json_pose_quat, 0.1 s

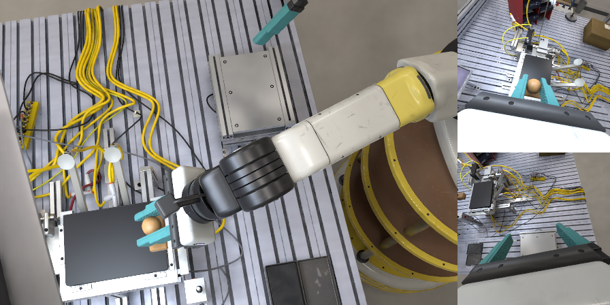R 610 -219 345, 57 8 -81, 14 -99 0, 109. L 847 137 299, 66 0 -75, 0 -100 0, 30. Camera 734 306 1037, -5 -35 -93, -99 16 -1
{"right": {"position": [0.610, -0.219, 0.345], "rotation": [0.020, -0.950, -0.068, -0.304], "gripper": 0.109}, "left": {"position": [0.847, 0.137, 0.299], "rotation": [0.002, -0.935, -0.001, -0.355], "gripper": 0.030}}

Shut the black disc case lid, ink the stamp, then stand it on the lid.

{"right": {"rotation": [0.020, -0.950, -0.068, -0.303]}, "left": {"position": [0.875, 0.128, 0.291], "rotation": [0.001, -0.933, 0.000, -0.359], "gripper": 0.024}}
